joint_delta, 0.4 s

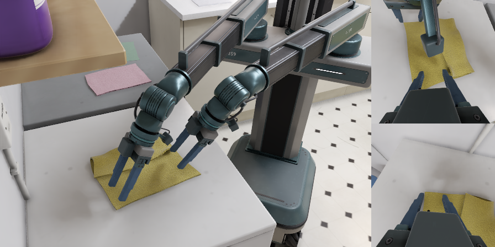R joints 3 165 165 -16 -60 35, 894 -271 40, 48 -26 -84, -54 -84 -5, 48. L joints -21 121 145 24 -67 -26, 729 -183 40, 23 -49 -84, -70 -69 21, 48. Torso joints 602. Camera 1352 100 675, -73 -31 -61, -39 92 0

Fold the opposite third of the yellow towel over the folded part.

R468514514455445564500 L498495495418535450500
